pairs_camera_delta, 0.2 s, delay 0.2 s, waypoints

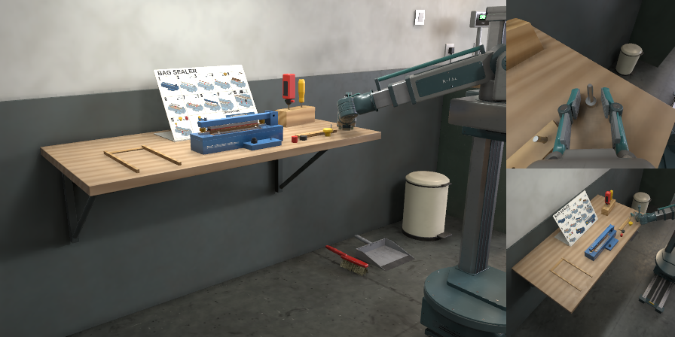R 390 -179 2035, 16 20 97, 98 4 -17, 36. Base. Camera 1227, -1 -96 -27

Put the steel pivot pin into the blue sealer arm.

position x=+0 y=+0 z=+0 grip=-28 | base forward=+1 left=+0 turn_left=+0.0
